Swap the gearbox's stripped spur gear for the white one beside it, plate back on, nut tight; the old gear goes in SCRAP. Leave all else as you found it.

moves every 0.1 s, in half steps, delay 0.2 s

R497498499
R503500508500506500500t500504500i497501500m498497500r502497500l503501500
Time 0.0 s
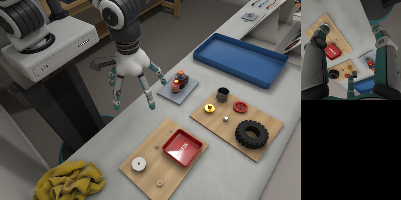C549 R476608360500600500562500578158t500410647i585472647m553573647r447573647l415472647e404486401

R514502520500516500500t500507500i493502500m496494500r504494500l507502500
R526504531500526500500t500510500i491503500m494492500r506492500l509503500
R533506538500534500500t500510500i490503500m494492500r506492500l510503500
R535508544500536500500t500508500i490503500m494492500r506492500l510503500
R538508544501538497500t500506500i490503500m494492500r506492500l510503500
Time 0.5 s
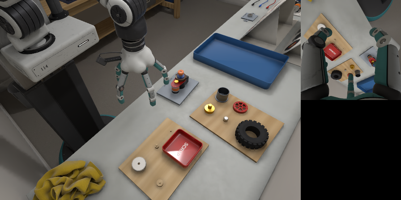C549 R482610366499600500575501566142t500421647i575475647m546564647r454564647l425475647e407487402

R538508544501538497500t500505500i490504500m494491500r506491500l510504500
R538508544500538500500t500506500i490504500m494491500r506491500l510504500
R538508544500538500500t500507500i490504500m494491500r506491500l510504500
R538508544502538499500t500508500i490503500m493491500r507491500l510503500
R538508544501536497500t500508500i489503500m493491500r507491500l511503500
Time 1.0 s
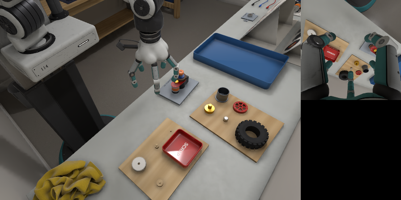C549 R492612378499600499593501536114t500432647i560481647m537551647r463551647l440481647e414490404

R536510546502536499500t500508500i489503500m493491500r507491500l511503500
R537510543502538499500t500508500i489504500m493491500r507491500l511504500
R537512543500538500500t500508500i495502500m497496500r503496500l505502500
R537514543499538498500t500509500i495502500m497496500r503496500l505502500
R535516544501538497500t500510500i496501500m497496500r503497500l504501500
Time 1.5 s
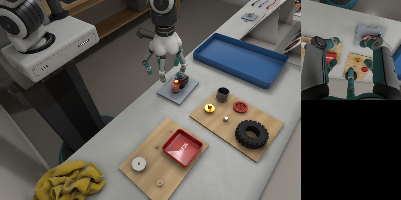C549 R503616390499600500600501502084t500444647i545486647m528538647r472538647l455486647e422494407

R535516544502538499500t500501499i498500499m499498499r501498499l502500499
R537518543500538500500t500513497i481506494m488484494r512483494l519506494
R535522541500538500500t500503500i499500500m499499500r501499500l501500500
R533526541502536499500t500504501
R530530537501536497500t500499501
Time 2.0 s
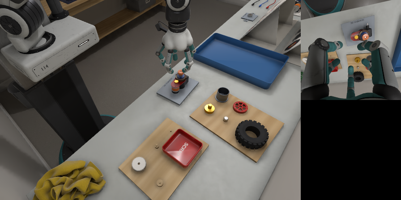C549 R514621402499600500594501467058t500458646i533489644m520528644r480528644l467489644e431499411

R528534534499538498500
R525532529500532500500i501500500l499500500
R516528520502524499500
R507516510501516497500
R499504503
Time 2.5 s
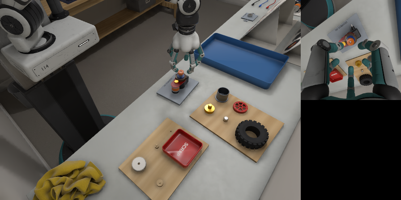C549 R521630410499600500580500440069t500457647i541487647m525534647r475535647l459487647e439506414

hold
R497498499
hold
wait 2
R494494499
hold
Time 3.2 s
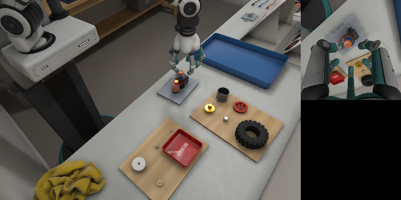C549 R521631410500600500578500438069t500457647i541487647m525534647r475535647l459487647e439507414

hold
hold
R493506507500510500500t500502500i498501500m499498500r501498500l502501500
R487512513500522500500t500505500i494502500m496495500r503495500l506502500
R482518517500528500500t500509500i491503500m495492500r505492500l509503500
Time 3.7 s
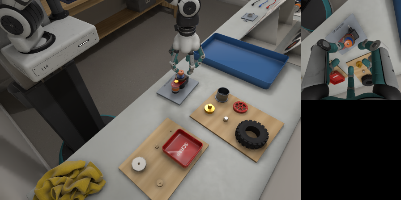C549 R521631411500600500576500435069t500457647i540487647m525534647r475534647l460487647e439507414

R482520517500532500500t500510500i490503500m497496500r506491500l510503500
R486522515500532500500t500505500i495502500m497495500r503496500l505502500
R490526510500532500500t500502500m498498500
R493528505502530499500t500509496i487504494m491487494r509489494l513504494
R496528501502526499500t500501500i498500500m499499500r501498500l502500500
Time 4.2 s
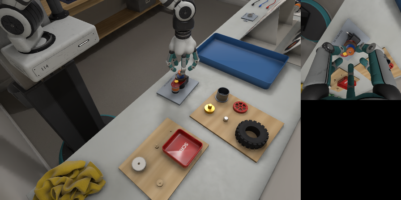C549 R518637415500600500555500417049t500468647i531490647m519526647r481526647l469490647e440508416

R496524501500516500500t500504499i493502498m496494498r504494498l507502498
R497516499t500512495i484505492m490486492r510486492l516505492
R498508501t500500501i499500500m499499500r501500500l501500500
R497502499t500495503i508497504m505507504r495507504l492497504
Ri512496505m508511505r492511505l488496505
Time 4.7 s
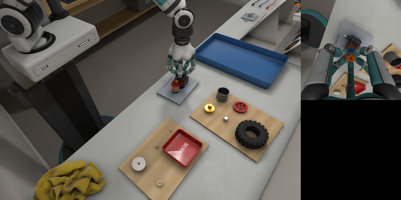C549 R518643415500600500544500410023t500479643i518494642m511515642r489515642l482494642e443510416

Rt500496501i507498502m504506502r495506502l493498502
Rt500502500i499501500m499499500r501499500l501501500
Rt500505500i496502500m497496500r503496500l505502500
R497500499t500505500
Rt500505500i496501500m497496500r503496500l504501500
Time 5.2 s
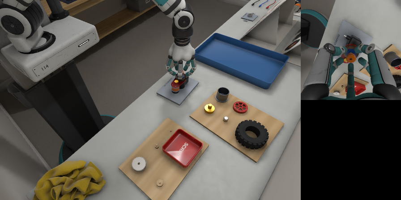C549 R518643415500600500544500410041t500472647i527491646m517523646r483523647l473491646e443511416

Rt500505500i495501500m497496500r503496500l505502500
Rt500505500i495501500m497496500r503496500l505502500
Rt500505500i495502500m497496500r503496500l505502500
Rt500505500i495502500m497496500r503496500l505502500
R497496499500496500500t500500499i495502500m497496500r503495500l505501500
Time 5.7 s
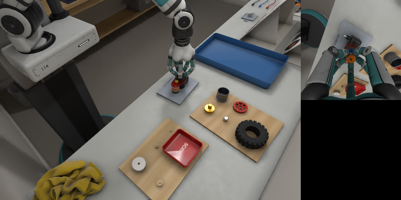C549 R518644415500600500544500410026t500480647i521493647m513517647r487518647l480494647e443511416

R497498499500476500500t500502499i499500499m499499499r501498499l502500499
R497498499500454500500t500510495i489503493m493490493r508490493l512504493
R497498499500426500500t500518491i478507486m487481486r514482486l522508486
R497498499500406500500t500523487i471508480m483475480r519477480l528511480
R497496499502398499500r518477480
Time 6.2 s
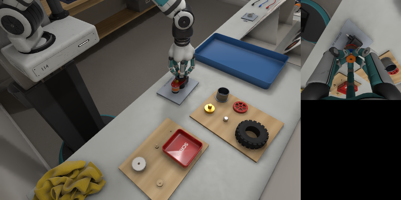C549 R517644415500600500564500423021t500482647i518495646m511515647r489514647l483494647e443511416

R497496499502396499500t500521487i472506481
R497496499500396500500
R497496499500396500500m485475480
R497496499500396500500
R497496499500396500500
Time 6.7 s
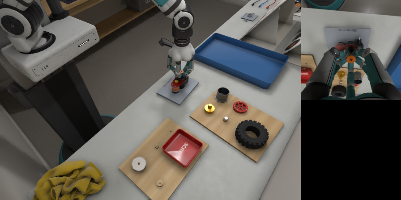C549 R517644415500600500600500507019t500483646i517496646m510515646r489514646l484495646e443511416

R497496499500396500500
R497496499502396499500
R496496501502396499500
R496496501499396498500i472505481r519478480l526510481
R496496501499396498500
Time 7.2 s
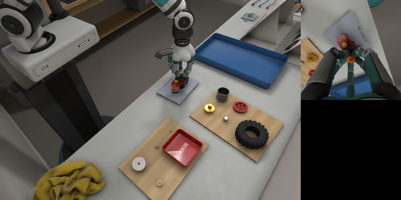C549 R518644415500600500543500590019t500483646i517496646m510515646r489514646l484495646e443511415

R496496501500396500500
R496496501500396500500
R496496501500396500500
R496496501500396500500
R496496501500396500500
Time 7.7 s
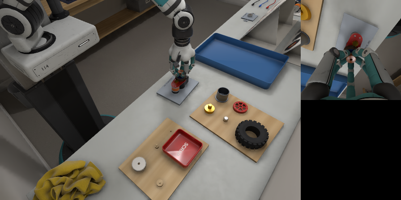C549 R518644415500600500451500587019t500483646i517495646m510515646r490514646l484495646e443511416

R494496499500396500500
R494496499500404500500
R496496498500440500500i472504481m485475480r518478481l526510481
R496496498500476500500
hold
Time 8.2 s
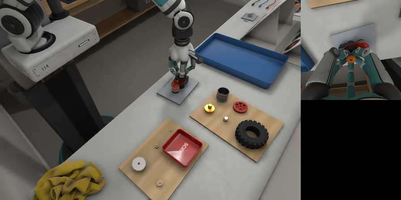C549 R518644415500600500403500525019t500483646i517495646m511515646r490514646l484495646e443511416

hold
Rt500516491i478505487m487481487r513482487l521506487
R496494498t500506497i493503496m494494496r504493496l508501496
Rt500499500i501502500m499501500r498499500l500498500
Rm499502500r498499500
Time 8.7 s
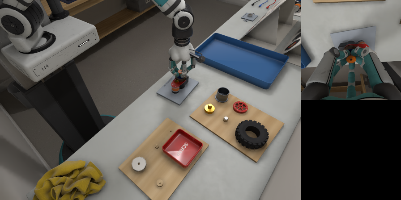C549 R518643415500600500402500520020t500482647i517492646m513513646r492516646l483497646e443510416

Rt500500499i501501500r499500500l500499500
Rt500500499m500501499r499500499
Rt500498499i503500499m501503499r498502499l499499499
R497498499500504500500t500494500i506499500m503505500r496504499l495497499
R497498499500524500500t500494500r496504500l495496499
R496498501500548500500i503499501
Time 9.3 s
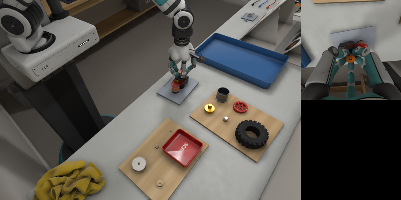C549 R518643415500600500402500520026t500479646i520493646m513517646r488518646l479495647e443510416

R497496502500576500500t500499500i501500500r499501500l499499500
R498496501500594500500m500501500
R497498499500602500500
R497498499500604500500
R497498499500606500500
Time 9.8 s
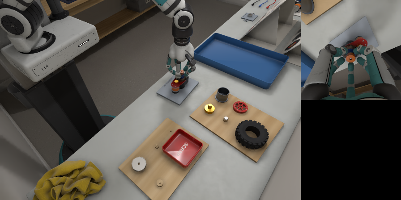C549 R518643415500600500425500566036t500474647i524492646m515520646r485521646l475492646e443510416

R497498499500606500500
R497498499500606500500
R497498499500604500500
R497498499500604500500
R497498499500606500500
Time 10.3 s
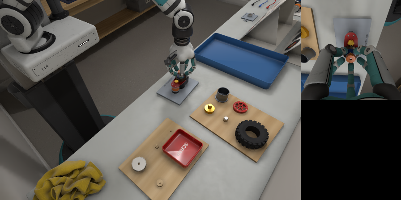C549 R517643415500600500512500599036t500474647i524492646m515521646r485521646l476492646e443510416

R497496499500606500500
R497496499500604500500
R497498499500604500500
R497498499500606500500
R497498499500606500500
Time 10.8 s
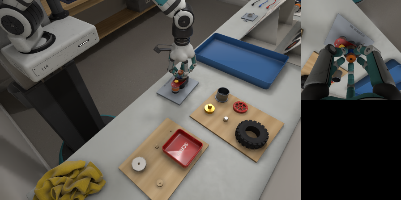C549 R517643415500600500593500537036t500474647i524492646m515521646r485521646l476492646e443510416

R497498499500604500500
R497498499500604500500
R497496499499606498500
R497496499499606498500
R497498502500604500500
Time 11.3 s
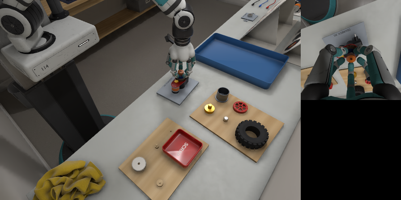C549 R518643415499600500583501444036t500474647i524492646m515521646r485521646l476492646e443510416

R497498499500604500500
R497498499500606500500
R497498499500606500500
R497498499499604498500
R497498499499604498500
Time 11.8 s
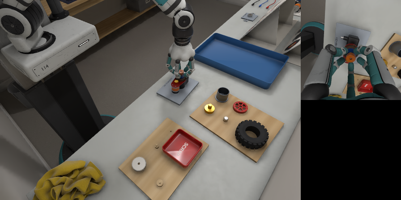C549 R518643415499600500510500401036t500474647i524492646m515521646r485521646l476492646e443511416

R496496501500606500500
R497496499500604500500
R497498499499574498500
R497498499499532498500
hold
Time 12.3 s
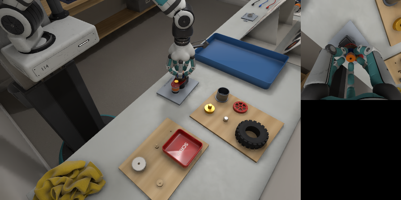C549 R518643415500600500420500441036t500474647i524492646m515521646r485521646l476492646e443510416

hold
R498500501
Rt500504500i497501500m498497500r501497500l503501500
Rt500505500i496501500m497496500r502497500l504501500
Rt500505500i496501500
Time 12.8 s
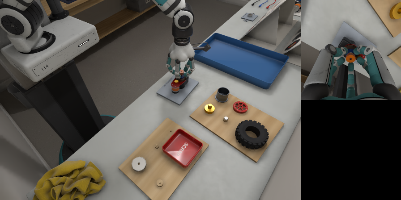C549 R518643415500600499416500446034t500475647i523493646m515520646r485521646l476492646e443511416

Rt500505500i496501500m497496500r502497500l504501500
Rt500505500i496501500m497496500r502497500l504501500
Rt500505500i496501500m497496500r502497500l504501500
R496498501502496499500t500500499i499500500m500500499r503497500l504501500
R496498501500478500500t500505497i494502497m496494496r503496497l505502497
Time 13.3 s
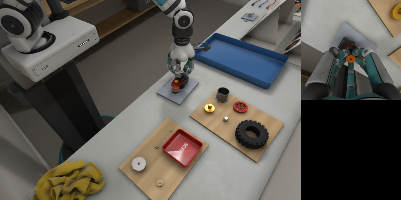C549 R518643415500600499416500446023t500481647i518494647m512516647r488517646l481494647e443510416

R497500499500454500500t500513493i483505490m489485490r509487491l515505491
R497498499500426500500t500520489i475508483m484478484r514481485l523509484
R497496499500406500500t500517491i478507486m486481486r512483488l520507487
R496496501500396500500i479506487
R496496501500394500500t500519489i476507484m485478483r515481485l523509484
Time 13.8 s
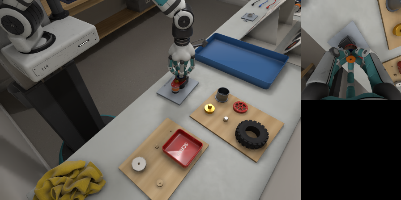C549 R518643415500600500444500417020t500483646i517495646m510515646r489515645l483494646e443510416

R497496499500394500500t500521487i473508481m483476480r517479482l526510481
R497496499500394500500
R497496499500396500500m483476481l526509482
R497496499500396500500
R497496499500394500500
